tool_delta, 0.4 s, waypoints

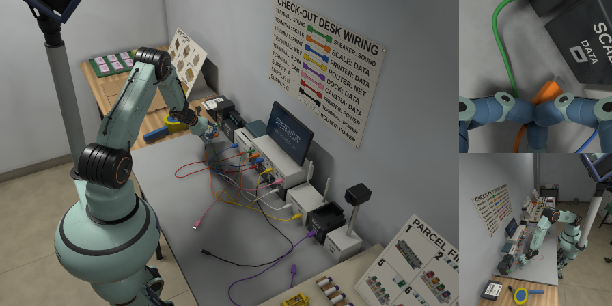R -83 1070 1422, 51 81 30, 74 -24 -63, 1, tips 0 -9 132, 6 3 129, -8 6 132. Base. Camera 1112, 0 63 77, 100 0 0

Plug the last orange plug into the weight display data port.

R513506526498501504499t500505497i496498497m507494494
